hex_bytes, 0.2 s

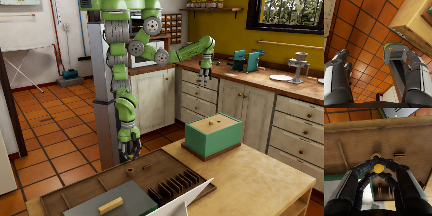R -150 616 947, 0 100 0, 82 0 57, 0, tips 19 -5 147, 18 8 147, -18 7 147, -18 -6 147. L 288 469 1630, 0 100 0, -40 0 -92, 126, tips 18 74 147, 18 -74 147, -18 -74 147, -18 74 147. Base. Camera 725, -1 38 93, 100 1 0

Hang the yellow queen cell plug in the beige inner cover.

7E48C2741800800800FF7800800800800800800800800800800800800800800800800800800000800800800800800800800800800800800800800800800
